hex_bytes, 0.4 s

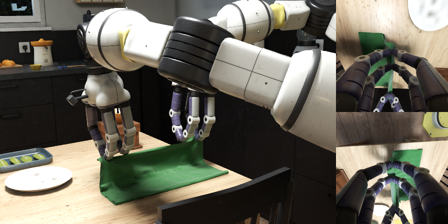R 64 374 1355, -10 99 -5, 50 1 -87, 0, tips 30 -11 235, 29 13 235, -29 9 236, -29 -9 236. L -169 373 1207, 9 99 8, -58 -1 82, 0, tips 30 10 235, 29 -12 235, -29 -10 236, -29 9 236. Camera 1232, 0 21 98, 100 2 0

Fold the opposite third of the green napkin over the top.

7F38837EB7F47FF73BFFF80080080080080080080080080080080080080A77C7F881B8088BCFF3800800800800800800800800800800800800
